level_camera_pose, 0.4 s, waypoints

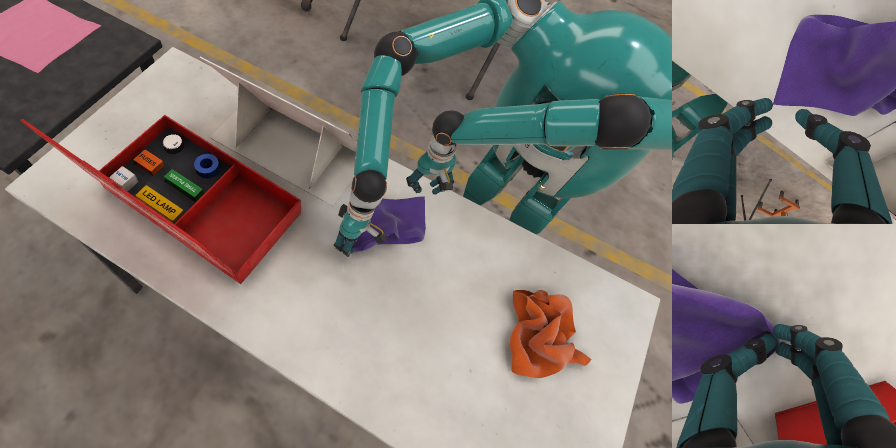R 84 1020 472, -14 97 -18, -57 -23 -79, 0, tips 0 -16 143, 12 -3 144, -12 -3 144. L 288 947 616, 3 100 1, -98 4 -17, 25, tips 0 21 145, 12 -20 147, -12 -21 147. Base. Camera 1041, 5 88 47, 100 -6 0
R521755368486597482443477421000t500500500i500500500m500500500 L572737404503600501402504483025t500500500i500500500m500500500 B500500500

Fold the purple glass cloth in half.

Rt500524488i500484490m500483490 L571739404503600502402503483026t500501501i500499500
